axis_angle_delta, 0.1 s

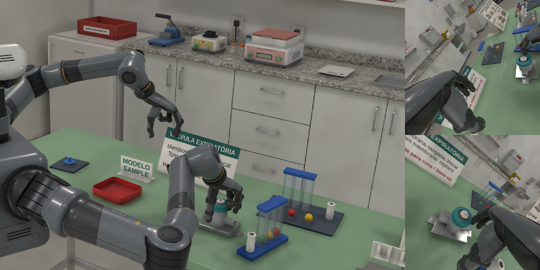R 599 -207 87, 0 0 -100, 99 15 0, 79, tips 17 -2 124, 28 93 125, 6 94 125, -13 40 67. L 596 99 222, 0 0 -100, -95 30 0, 60, tips 17 -9 123, 27 -85 125, 6 -85 125, -13 -41 67. Base. Camera -354 -1314 859, 58 74 -35, 80 -59 7

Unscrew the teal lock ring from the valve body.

right position: 1.7 3.4 0.0; rotation: 0.08 -0.06 0.99 0.7; gripper: 8.2; thumb: 0.0 0.0 0.0; index: 0.1 0.5 -0.1; middle: 0.0 0.1 0.0; ring: 0.0 0.0 0.0
left position: 0.0 0.3 0.0; rotation: -0.76 0.61 -0.23 0.1; gripper: 6.0; thumb: 0.0 0.0 0.0; index: 0.0 0.0 0.0; middle: 0.0 0.0 0.0; ring: 0.0 0.0 0.0
base: 0.0 0.0 0.1
